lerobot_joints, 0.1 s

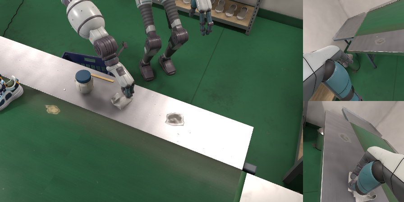R joints -21 108 40 94 96 -30 5, 796 -525 826, 9 2 -100, 97 23 9, 0, tips 21 45 153, 24 71 155, 8 54 93. L joints 138 20 -80 111 68 -99 87, 673 -118 1053, 0 0 -100, -100 0 0, 119, tips 22 14 152, 30 -130 154, 6 -130 154. Torso joints 291. Camera 1678 -797 1997, -55 25 -80, 37 93 4
{"right_j1.pos": -21.1, "right_j2.pos": 108.2, "right_j3.pos": 40.2, "right_j4.pos": 93.6, "right_j5.pos": 95.6, "right_j6.pos": -29.6, "right_j7.pos": 5.1, "right_grip.pos": 0, "right_thumb_x.pos": 21.3, "right_thumb_y.pos": 45.2, "right_thumb_z.pos": 153.3, "right_index_x.pos": 24.5, "right_index_y.pos": 71.4, "right_index_z.pos": 155.3, "right_middle_x.pos": 8.0, "right_middle_y.pos": 54.0, "right_middle_z.pos": 93.0, "left_j1.pos": 137.6, "left_j2.pos": 19.7, "left_j3.pos": -80.3, "left_j4.pos": 110.8, "left_j5.pos": 68.2, "left_j6.pos": -98.9, "left_j7.pos": 87.4, "left_grip.pos": 100, "left_thumb_x.pos": 21.5, "left_thumb_y.pos": 13.5, "left_thumb_z.pos": 151.9, "left_index_x.pos": 29.9, "left_index_y.pos": -129.7, "left_index_z.pos": 153.6, "left_middle_x.pos": 5.8, "left_middle_y.pos": -130.2, "left_middle_z.pos": 154.5, "t1.pos": 290.6}

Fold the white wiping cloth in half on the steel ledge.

{"right_j1.pos": -20.9, "right_j2.pos": 108.2, "right_j3.pos": 40.1, "right_j4.pos": 93.7, "right_j5.pos": 95.6, "right_j6.pos": -29.9, "right_j7.pos": 5.1, "right_grip.pos": 0, "right_thumb_x.pos": 21.5, "right_thumb_y.pos": 45.2, "right_thumb_z.pos": 153.3, "right_index_x.pos": 24.4, "right_index_y.pos": 71.5, "right_index_z.pos": 155.4, "right_middle_x.pos": 7.9, "right_middle_y.pos": 54.1, "right_middle_z.pos": 93.1, "left_j1.pos": 137.6, "left_j2.pos": 19.7, "left_j3.pos": -80.3, "left_j4.pos": 110.8, "left_j5.pos": 68.2, "left_j6.pos": -98.9, "left_j7.pos": 87.4, "left_grip.pos": 100, "left_thumb_x.pos": 21.5, "left_thumb_y.pos": 13.5, "left_thumb_z.pos": 151.9, "left_index_x.pos": 29.9, "left_index_y.pos": -129.7, "left_index_z.pos": 153.6, "left_middle_x.pos": 5.8, "left_middle_y.pos": -130.2, "left_middle_z.pos": 154.5, "t1.pos": 290.4}
